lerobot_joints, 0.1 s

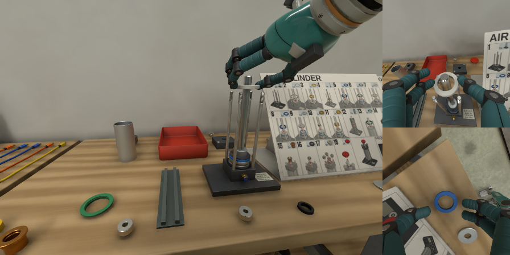R joints 49 87 -58 67 -81 74 21, 409 -618 25, 0 0 -100, -87 50 0, 52, tips 0 -35 132, 12 34 133, -12 34 133. L joints 123 1 -93 78 -123 89 11, 499 -181 242, 87 12 -48, 2 -98 -20, 46, tips 0 30 146, 12 -38 147, -12 -29 148. Torso joints 487. Base. Head -9 17. Camera 200 -14 239, 94 -14 -30, -15 -99 0
{"right_j1.pos": 48.8, "right_j2.pos": 87.0, "right_j3.pos": -57.5, "right_j4.pos": 67.2, "right_j5.pos": -81.5, "right_j6.pos": 74.2, "right_j7.pos": 21.0, "right_grip.pos": 41, "right_thumb_x.pos": 0.0, "right_thumb_y.pos": -35.2, "right_thumb_z.pos": 131.9, "right_index_x.pos": 11.5, "right_index_y.pos": 34.2, "right_index_z.pos": 133.0, "right_middle_x.pos": -11.5, "right_middle_y.pos": 34.0, "right_middle_z.pos": 133.2, "left_j1.pos": 123.2, "left_j2.pos": 1.4, "left_j3.pos": -93.1, "left_j4.pos": 77.6, "left_j5.pos": -122.8, "left_j6.pos": 89.4, "left_j7.pos": 10.9, "left_grip.pos": 37, "left_thumb_x.pos": 0.0, "left_thumb_y.pos": 29.6, "left_thumb_z.pos": 145.9, "left_index_x.pos": 11.5, "left_index_y.pos": -37.9, "left_index_z.pos": 146.5, "left_middle_x.pos": -11.5, "left_middle_y.pos": -29.1, "left_middle_z.pos": 148.3, "t1.pos": 486.8, "forward.pos": 0.0, "left.pos": 0.0, "turn_left.pos": 0.0, "pan.pos": -8.7, "tilt.pos": 17.2}

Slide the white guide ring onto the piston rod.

{"right_j1.pos": 48.9, "right_j2.pos": 87.0, "right_j3.pos": -57.5, "right_j4.pos": 67.2, "right_j5.pos": -81.4, "right_j6.pos": 74.2, "right_j7.pos": 21.0, "right_grip.pos": 41, "right_thumb_x.pos": 0.0, "right_thumb_y.pos": -35.1, "right_thumb_z.pos": 132.0, "right_index_x.pos": 11.5, "right_index_y.pos": 34.2, "right_index_z.pos": 133.1, "right_middle_x.pos": -11.5, "right_middle_y.pos": 34.0, "right_middle_z.pos": 133.3, "left_j1.pos": 121.9, "left_j2.pos": 0.4, "left_j3.pos": -94.2, "left_j4.pos": 77.2, "left_j5.pos": -123.8, "left_j6.pos": 88.9, "left_j7.pos": 12.0, "left_grip.pos": 25, "left_thumb_x.pos": 0.0, "left_thumb_y.pos": 20.7, "left_thumb_z.pos": 143.9, "left_index_x.pos": 11.5, "left_index_y.pos": -38.7, "left_index_z.pos": 146.4, "left_middle_x.pos": -11.5, "left_middle_y.pos": -17.5, "left_middle_z.pos": 145.9, "t1.pos": 486.8, "forward.pos": 0.0, "left.pos": 0.2, "turn_left.pos": 0.0, "pan.pos": -8.7, "tilt.pos": 17.2}
